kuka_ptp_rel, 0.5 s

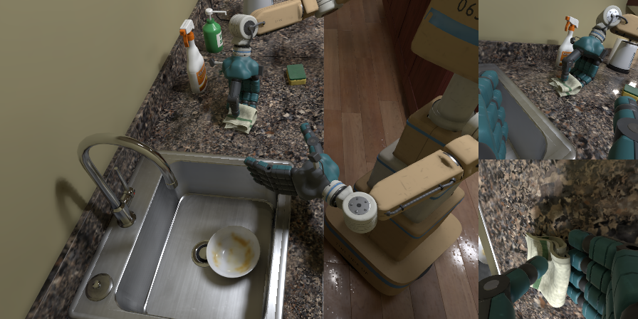R joints 10 48 84 -117 76 -40, 530 -474 910, 34 25 -91, -73 -54 -42, 27, tips 0 -28 180, 43 25 183, 14 25 183, -14 25 183, -43 25 183. L joints 45 -5 33 89 -74 -1, 591 -168 991, 0 -99 -11, -97 -2 23, 156, tips 0 97 180, 43 -93 183, 14 -93 183, -14 -93 183, -43 -93 183. Torso joints 630. Camera 974 258 1650, -32 -56 -77, -81 58 -8

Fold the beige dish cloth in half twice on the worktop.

R: PTP_REL {A1 9.37, A2 -5.86, A3 -4.12, A4 -15.43, A5 16.32, A6 1.68}
R: GRIP(43.2)
R: SET_thumb({thumb_x 0.0, thumb_y -1.9, thumb_z 0.1})
R: SET_index({index_x 0.0, index_y 2.6, index_z 0.1})
R: SET_middle({middle_x 0.0, middle_y 2.6, middle_z 0.1})
R: SET_ring({ring_x 0.0, ring_y 2.6, ring_z 0.1})
R: SET_little({little_x 0.0, little_y 2.6, little_z 0.1})
L: PTP_REL {A1 -0.11, A2 -0.03, A3 0.23, A4 -0.10, A5 0.02, A6 0.11}
